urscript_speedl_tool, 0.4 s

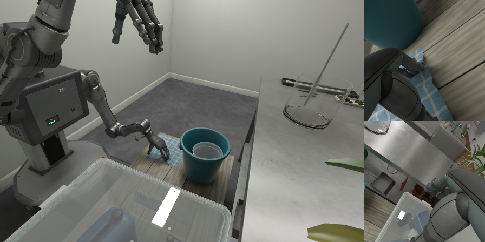R -117 108 537, 0 100 0, 92 0 -38, 114, tips 18 -13 147, 25 124 148, 5 125 149, -15 125 145, -33 123 122. L -98 934 937, 1 100 0, -92 1 38, 114, tips 18 13 147, 25 -123 149, 4 -126 148, -15 -125 145, -32 -119 124. Camera 950, 4 55 83, 100 -8 0

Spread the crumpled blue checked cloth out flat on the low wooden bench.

speedl(in_tool([0.000, 0.000, 0.000, 0.00, 0.00, 0.00]), a=5) # right
rq_move(0) # right
set_thumb([0.000, 0.000, 0.000]) # right
set_index([0.000, 0.000, 0.000]) # right
set_middle([0.000, 0.000, 0.000]) # right
set_ring([0.000, 0.000, 0.000]) # right
set_little([0.000, 0.000, 0.000]) # right
speedl(in_tool([0.005, 0.002, -0.001, 0.00, 0.00, 0.00]), a=5) # left
rq_move(0) # left
set_thumb([0.003, -0.005, 0.002]) # left
set_index([0.000, 0.000, 0.000]) # left
set_middle([0.000, 0.003, 0.003]) # left
set_ring([0.000, 0.000, 0.000]) # left
set_little([0.000, 0.000, 0.000]) # left
